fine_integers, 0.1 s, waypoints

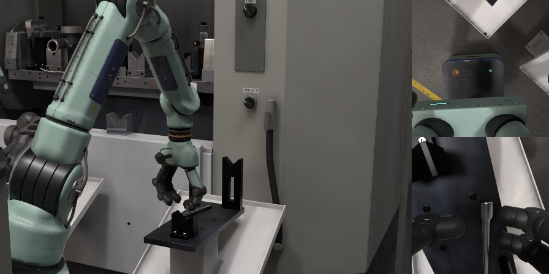R 305 -581 45, 0 0 -100, 90 44 0, 31, tips 0 -28 159, 15 26 160, -15 26 160. L 444 -73 358, 0 0 -100, 0 -100 0, 152, tips 0 92 177, 15 -91 178, -15 -91 178. Camera -1143 -122 556, 92 -34 -21, -34 -94 1
30524,-58146,4549,-16582,-26666,-5,3145,0,-2771,15857,1517,2624,15997,-1517,2624,15996,44422,-7303,35836,-31415,-2,-2,15230,0,9206,17655,1517,-9064,17799,-1517,-9064,17799

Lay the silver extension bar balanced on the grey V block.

31265,-57901,3728,-16244,-26911,-38,3177,0,-2780,15854,1517,2677,15986,-1517,2677,15986,44419,-7308,35841,-31415,-1,4,15230,0,9206,17655,1517,-9064,17799,-1517,-9064,17799
